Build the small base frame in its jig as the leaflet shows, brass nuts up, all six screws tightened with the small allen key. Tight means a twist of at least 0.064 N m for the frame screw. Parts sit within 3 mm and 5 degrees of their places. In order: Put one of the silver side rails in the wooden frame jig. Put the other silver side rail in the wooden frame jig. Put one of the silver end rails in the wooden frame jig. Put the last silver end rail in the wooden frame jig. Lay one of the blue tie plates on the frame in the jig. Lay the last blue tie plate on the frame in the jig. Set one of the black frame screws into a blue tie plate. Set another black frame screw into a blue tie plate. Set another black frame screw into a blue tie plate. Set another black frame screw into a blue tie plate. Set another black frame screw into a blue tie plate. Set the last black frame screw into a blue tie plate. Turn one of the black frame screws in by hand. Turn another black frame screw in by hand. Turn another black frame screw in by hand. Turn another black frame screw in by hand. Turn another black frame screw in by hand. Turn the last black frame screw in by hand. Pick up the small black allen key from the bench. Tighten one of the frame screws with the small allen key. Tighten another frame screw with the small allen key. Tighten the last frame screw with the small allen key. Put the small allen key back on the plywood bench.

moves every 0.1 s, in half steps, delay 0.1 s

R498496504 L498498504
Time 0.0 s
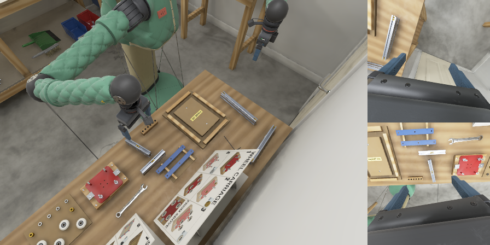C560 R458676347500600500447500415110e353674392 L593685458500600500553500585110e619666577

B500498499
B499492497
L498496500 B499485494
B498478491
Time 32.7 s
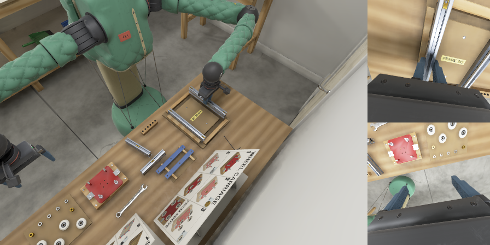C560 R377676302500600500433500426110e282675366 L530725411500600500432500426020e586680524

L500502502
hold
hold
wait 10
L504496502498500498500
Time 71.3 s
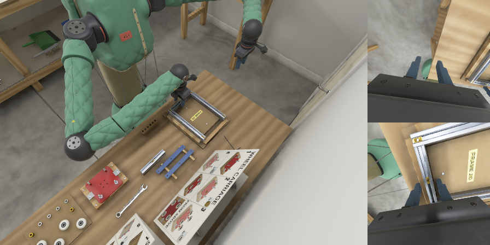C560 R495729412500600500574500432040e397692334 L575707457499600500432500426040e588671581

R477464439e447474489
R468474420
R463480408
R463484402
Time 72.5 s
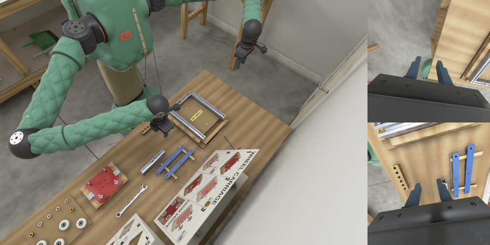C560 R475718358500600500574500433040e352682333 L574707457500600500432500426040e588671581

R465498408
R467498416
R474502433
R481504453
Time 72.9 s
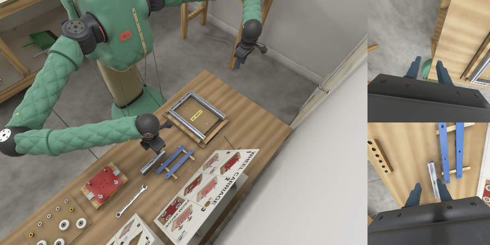C560 R467718339500600500574500433040e342681335 L574707457500600500432500426040e588671581

R491506474
R496506492
R498504500
R500502502
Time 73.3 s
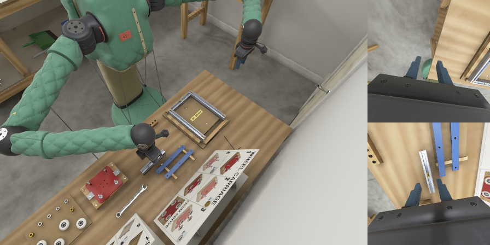C560 R465720331500600500574500433040e339681335 L574707457500600500432500426040e588671581

hold
R500498504
hold
hold
hold
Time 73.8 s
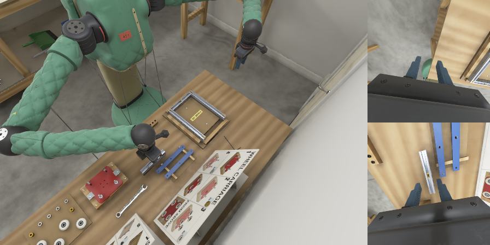C560 R465721332500600500574500433040e339682336 L574707457500600500432500426040e588671581

hold
hold
R500496504
hold
R500496504
hold
hold
R500496502
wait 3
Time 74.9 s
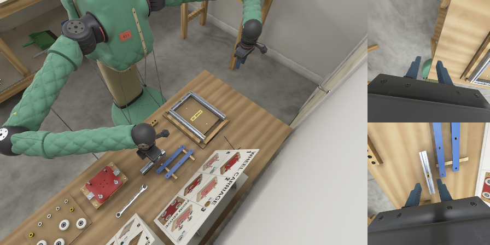C560 R465721332500600500574500433040e339682335 L574707457500600500432500426040e588671581

hold
R498504500
R496512498
R494522494e506506500
R494526494e502508500
R494522498e508508500
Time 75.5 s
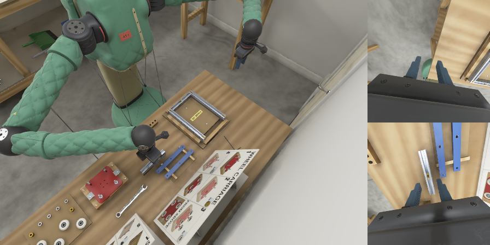C560 R465724331500600500574500433040e339682336 L574707457500600500432500426040e588671581

R498512502e512508497
R500500502500500500500
R500498502
hold
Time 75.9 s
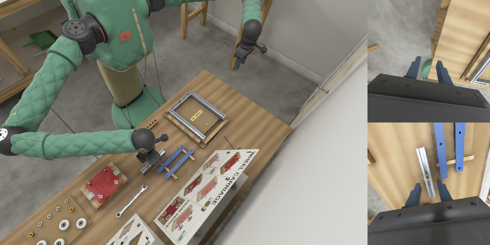C560 R464727330500600500574500433040e338683336 L574707457500600500432500426040e588671581

hold
hold
R498506504e512496497 Le504494492
R498516504e512502499
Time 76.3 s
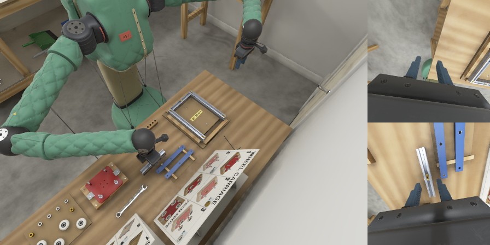C560 R464727330500600500574500433040e338683336 L574707457500600500432500426040e588671581

R498526502e512510499 Le502500492
R498536502e510518499
R500534502e514514497
R500522502e514508497
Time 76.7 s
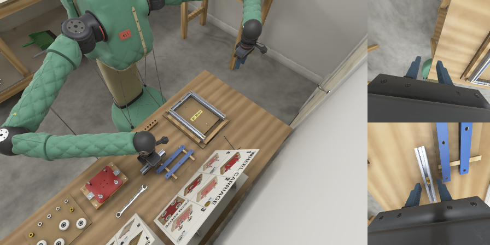C560 R464734330500600500574500433040e337683336 L574707457500600500432500426040e588670582

Re514506497
hold
hold
R500498502500500500472
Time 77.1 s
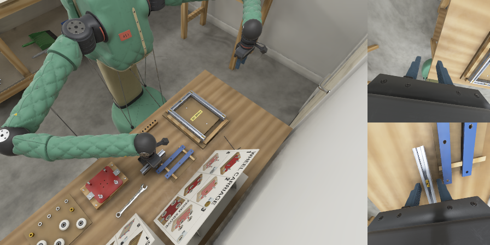C560 R464736330500600500574500433040e337684336 L574707457500600500432500426040e588671581

R500498502
hold
hold
hold
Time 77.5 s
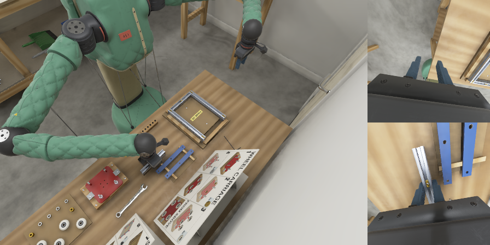C560 R464737330500600500574500433019e337684336 L574707457500600500432500426040e588671581

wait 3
R500482502
R500462502
R500436502
R498420502
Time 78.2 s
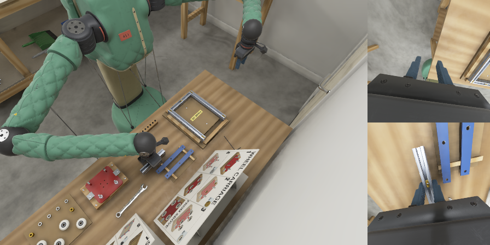C560 R464733330500600500574500433020e337683336 L574707457500600500432500426040e588671581

R500428504
R500448504
R500474502
hold
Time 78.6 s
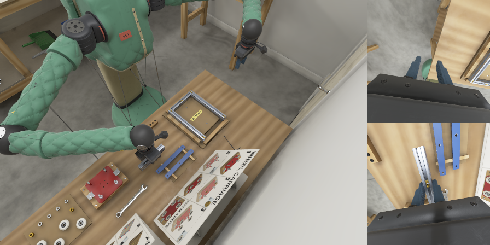C560 R464720331500600500574500433020e338680336 L574707457500600500432500426040e588671582

hold
hold
R509494510
R521492517
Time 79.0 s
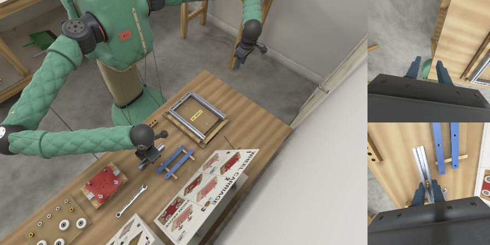C560 R464719330500600500574500433020e338680336 L574707457500600500432500426040e588671581

R542490530
R562488541
R579486554e597506485
R589484559e607502486
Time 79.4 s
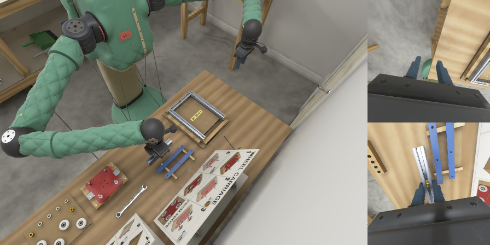C560 R474718337500600500574500433020e347681334 L574707457500600500432500426040e588671582

R594482563e616504490
R591484561e612506494
R592486563e612502498
R589492561
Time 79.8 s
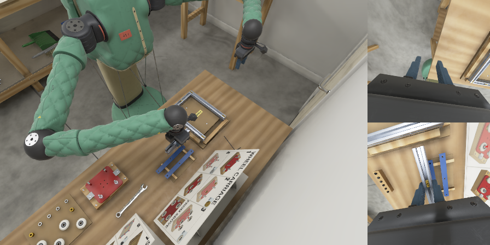C560 R494715349500600500574500433020e368681331 L574707457500600500432500426040e588670582

R591498561
R591504561
R593506561500502498500
R589506559e609508522
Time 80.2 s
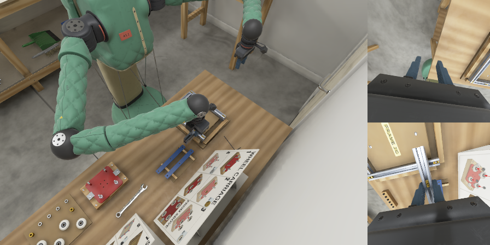C560 R514716362499600500574500433020e391682332 L575707457500600500432500426040e588670582

R583506558e601508525
R575508552e596508527
R554510537e571508522
R537510524
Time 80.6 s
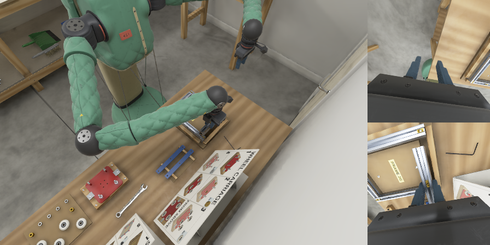C560 R532718373500600500574500432020e411682337 L575707457499600500432500426040e588670582

R517508511
R504508506
R498504500
R496502500
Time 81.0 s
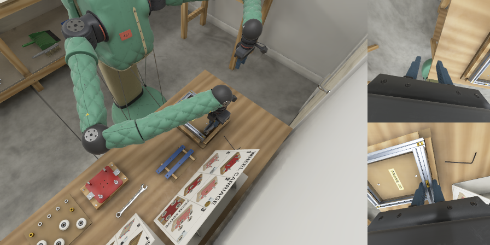C560 R536721375500600500574500432020e416683338 L574707457500600500432500426040e588670582

hold
R498498500
hold
hold
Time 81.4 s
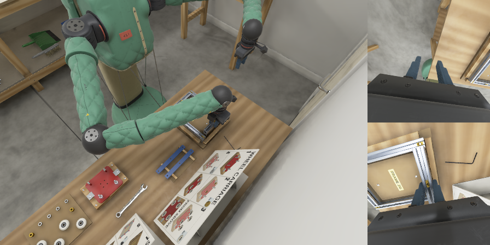C560 R536721375500600500574500432020e416684338 L575707458499600500432500426040e588670582

hold
hold
R496496498
R494496498
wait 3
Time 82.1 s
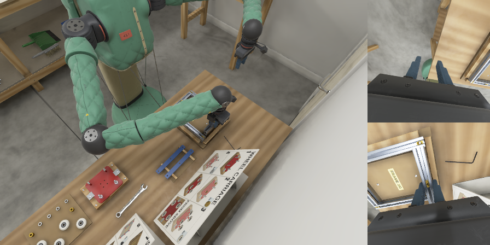C560 R536721375500600500574500432020e416684338 L575707457499600500432500426040e588670582

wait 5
R498500500502500498500
R500502500504500498500
R498504498504500498500
R498504498
R496504500
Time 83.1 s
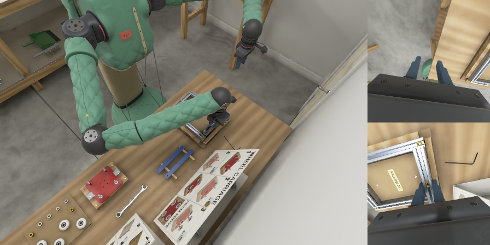C560 R536722375501600502574500432020e415685338 L575707457499600500432500426040e588670582

R496504500
R496504500
R498504500498500502500
R498504500496500502500
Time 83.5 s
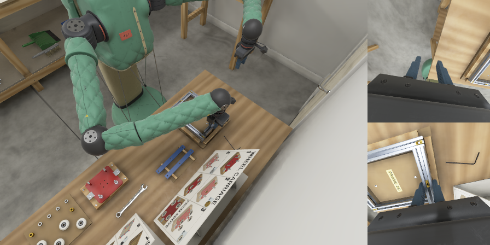C560 R536724375501600502574500432020e415686338 L575707457499600500432500426040e588670582

R498506500
R496512500
R496516500
R496520500
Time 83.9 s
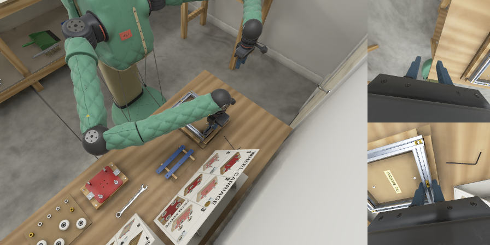C560 R536726375500600500574500432020e415687339 L575707457499600500432500426040e588670582

R498522500
R498518500
R496514502
R496510500
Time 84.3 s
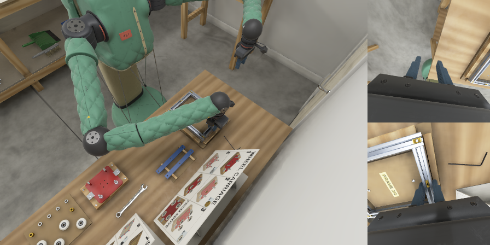C560 R536731375500600500574500432020e415689339 L575707457500600500432500426040e588670582

R498506500
R498504500
R496502500
hold
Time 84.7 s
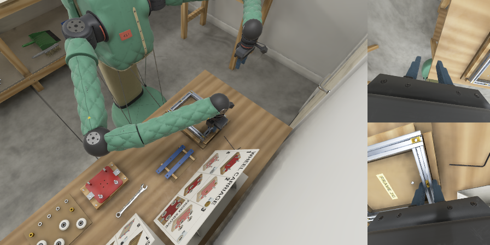C560 R536733375500600500574500432020e415690339 L575707457499600500432500426040e588670582

R496498500500500500500
R498498500
hold
R498498500500500500520
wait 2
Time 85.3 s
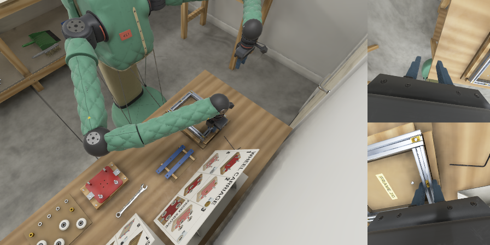C560 R536734375500600500574500433020e415690339 L575707457500600500432500426040e588670582

hold
hold
R496488500
R496480500
R494464496
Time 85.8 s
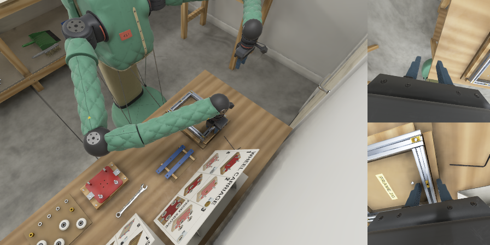C560 R536733375500600500574500433040e415690339 L575707457499600500432500426040e588670582

R489456491500500500496
R477452475e488476493
R462456460
R445466443
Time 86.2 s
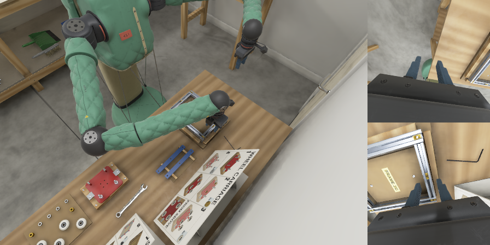C560 R534726373500600500574500432035e413686338 L575707457499600500432500426040e588670582

R434478429
R428484422
R428488422e429496486
R428494422e429494488
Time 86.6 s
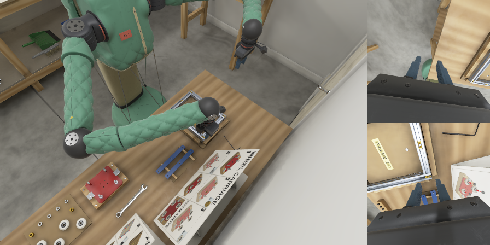C560 R521720359500600500574500432036e398684334 L574707457500600500432500426040e588670582

R428498422e433500492
R428504422e432502494
R428508422
R432510428
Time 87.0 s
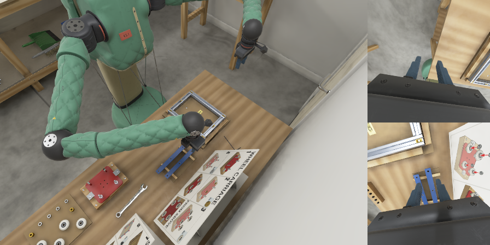C560 R506720342500600500574500433036e380682332 L575707457500600500432500426040e588670582

R440512435
R455510452
R472510471
R485508487
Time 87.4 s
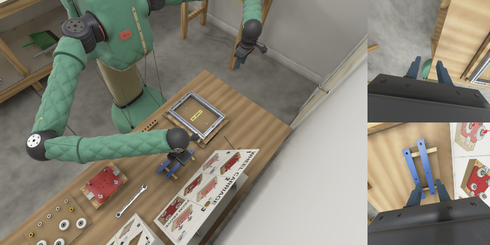C560 R494723329500600500574500433036e368683331 L574707457500600500432500426040e588670582

R494508496
R498504502
R500502502
hold
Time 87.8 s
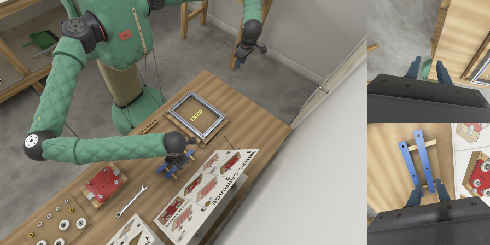C560 R492725327500600500574500433036e366684332 L574707457500600500432500426040e588670582

R498498502
hold
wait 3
R500496504
R502496504
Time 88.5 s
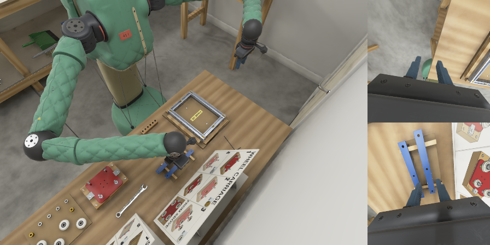C560 R492726327500600500574500432036e366684332 L574707457500600500432500426040e588670582

hold
R500498502
R498498502
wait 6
R505502510
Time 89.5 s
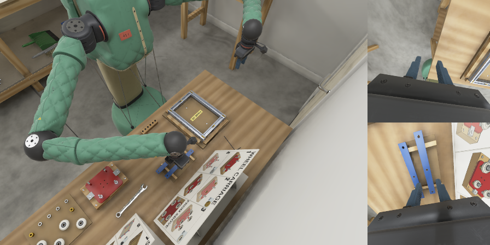C560 R492726327500600500574500433036e366684332 L574707457500600500432500426040e588670582

R511510517
R517522523e532510500
R519526521e530510500
R513520515
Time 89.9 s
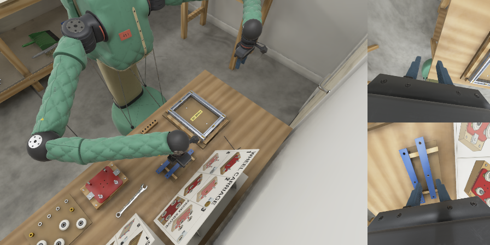C560 R495729330500600500574500433036e368685332 L574707457500600500432500426040e588670582

R504512508
R498504504
hold
hold
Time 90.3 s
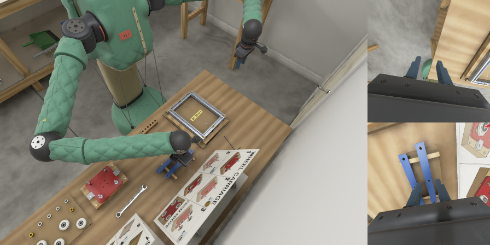C560 R496732332500600500574500433036e370686332 L574707457500600500432500426040e588670582

hold
R500506500
R500516500
R498524500
R498522502
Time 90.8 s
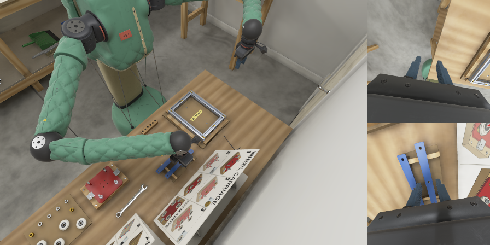C560 R496734332500600500574500433036e370687332 L574707457500600500432500426040e588670582

R498512502
R498502502
hold
R498496502500500500475
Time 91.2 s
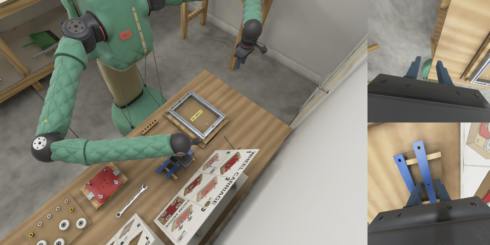C560 R496738332500600500574500433036e369688332 L574707457500600500432500426040e588670582

hold
hold
hold
hold
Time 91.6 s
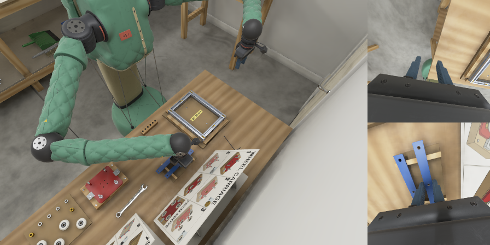C560 R496738332500600500574500432019e369688332 L574707457500600500432500426040e588670582

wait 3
R498486500
R498472500
R500450502
R498438502
R498444502
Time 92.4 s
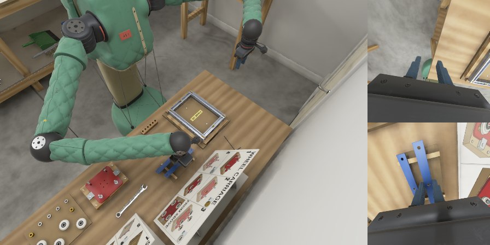C560 R496733332500600500574500432019e370687332 L574707457500600500432500426040e588670582

R498462502
R500480502
hold
hold
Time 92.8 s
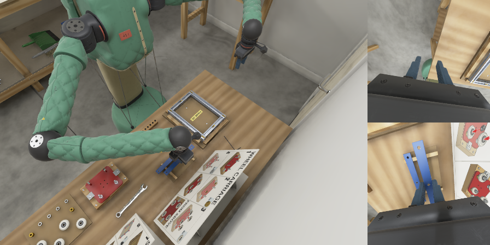C560 R496724332500600500574500433019e370684331 L574707457500600500432500426040e588670582

hold
R505496510
R515494521e532500500
R532490540e550500501
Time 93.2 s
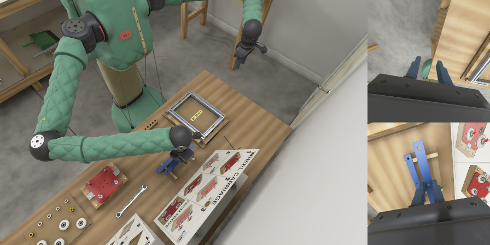C560 R497724333500600500574500433019e371684331 L574707457500600500432500426040e588670582

R549486557e568502502
R562486573e580500504
R568486580
R571486582
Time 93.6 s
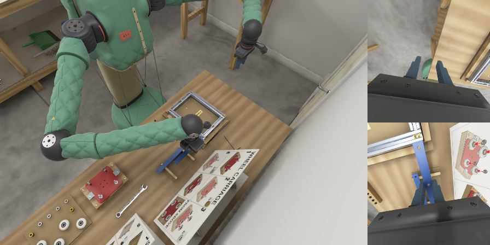C560 R508722345500600500574500433019e382683332 L574707457500600500432500426040e588671582

R573490586
R573498584
R573502584
R566504577e591508525
